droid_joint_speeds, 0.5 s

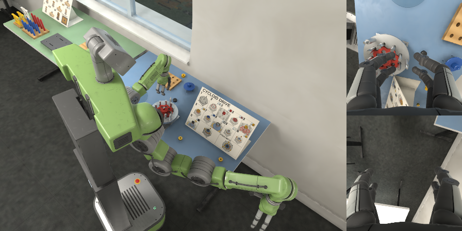R joints 57 26 63 27 113 156 26, 371 -648 345, 0 0 -100, 87 49 0, 126, tips 18 -74 147, 18 74 147, -18 74 147, -18 -74 147. L joints 15 -3 51 63 122 145 -44, 506 309 187, 0 0 -100, 88 48 0, 39, tips 18 28 147, 18 -27 147, -18 -27 147, -18 27 147. Torso joints 758. Base. Camera -189 -716 1462, 38 50 -78, 82 -57 4

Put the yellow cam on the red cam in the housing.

[0.00, 0.00, 0.00, 0.00, 0.00, 0.00, 0.00, 0.00, 0.000, 0.000, 0.000, 0.000, 0.000, 0.000, 0.000, 0.000, 0.000, 0.000, 0.000, 0.000, 0.01, 0.02, -0.05, 0.01, 0.04, -0.04, 0.06, 0.69, 0.000, 0.000, 0.000, 0.000, 0.000, 0.000, 0.000, 0.000, 0.000, 0.000, 0.000, 0.000, 0.000, 0.000, 0.000, 0.000]
